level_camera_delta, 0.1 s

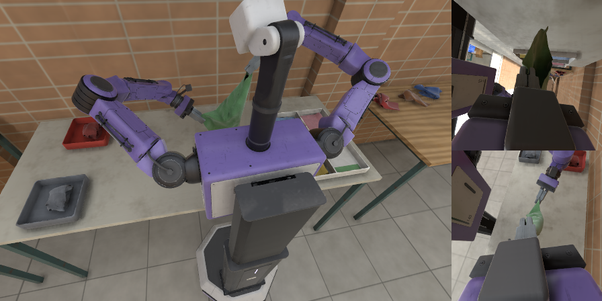R 104 411 772, -67 65 -36, -52 -6 85, 2. L -89 641 735, 79 60 -16, 18 2 98, 6. Base. Camera 1667, 2 76 65, 100 -3 0

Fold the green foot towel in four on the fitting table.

R507504512497513501498 L491485512501493508501 B500500500
